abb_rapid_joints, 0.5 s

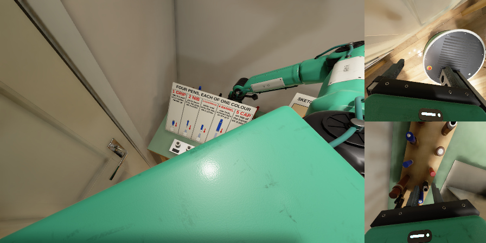R joints 67 69 -116 88 -100 43 -42, 448 -525 854, 0 0 -100, -93 37 0, 32. L joints -35 24 -20 93 8 -52 25, 130 289 646, 0 0 -100, 0 -100 0, 110. Torso joints 850. Base. Head -26 60. Camera 112 -31 1624, 45 -22 -87, -43 -90 0
T_ROB_R: MoveAbsJ [67.2,68.6,-116.3,88.3,-100.0,42.7,-42.3], vmax, fine, tool0;
T_ROB_R: g_MoveTo 32.3;
T_ROB_L: MoveAbsJ [-35.1,23.7,-19.9,92.9,8.2,-51.9,24.8], vmax, fine, tool0;
T_ROB_L: g_MoveTo 110.0;
Set_torso [850.1];
Set_base [0.0,0.0,0.0];
Set_head [-25.8,60.2];

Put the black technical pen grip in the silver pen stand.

T_ROB_R: MoveAbsJ [66.4,68.2,-116.4,87.7,-100.5,41.7,-41.9], vmax, fine, tool0;
T_ROB_R: g_MoveTo 0.3;
Set_base [0.2,0.1,0.0];
